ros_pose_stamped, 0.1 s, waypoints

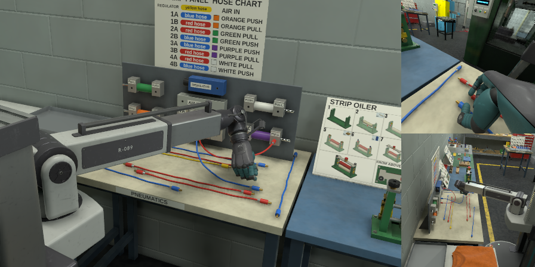R 629 -334 43, 19 -37 -91, -93 -35 -5, 6, tips 18 30 104, 18 65 105, 7 37 87, -8 31 78, -18 32 70. Base. Camera -561 -793 719, 80 46 -38, 51 -86 4
pose: {position: {x: 0.6292, y: -0.3341, z: 0.0429}, orientation: {x: 0.801, y: -0.560, z: 0.190, w: 0.099}}
gripper: {position: 0.0056}
thumb: {thumb_x: 0.0180, thumb_y: 0.0303, thumb_z: 0.1043}
index: {index_x: 0.0181, index_y: 0.0652, index_z: 0.1049}
middle: {middle_x: 0.0066, middle_y: 0.0366, middle_z: 0.0872}
ring: {ring_x: -0.0084, ring_y: 0.0314, ring_z: 0.0784}
little: {little_x: -0.0184, little_y: 0.0320, little_z: 0.0703}
base: {forward: 0.0000, left: 0.0000, turn_left: 0.000}

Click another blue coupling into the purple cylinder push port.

pose: {position: {x: 0.6290, y: -0.3343, z: 0.0200}, orientation: {x: 0.800, y: -0.560, z: 0.192, w: 0.100}}
thumb: {thumb_x: 0.0180, thumb_y: 0.0304, thumb_z: 0.1043}
index: {index_x: 0.0178, index_y: 0.0654, index_z: 0.1040}
middle: {middle_x: 0.0064, middle_y: 0.0368, middle_z: 0.0872}
ring: {ring_x: -0.0084, ring_y: 0.0314, ring_z: 0.0782}
little: {little_x: -0.0181, little_y: 0.0323, little_z: 0.0693}
base: {forward: 0.0002, left: 0.0000, turn_left: 0.001}
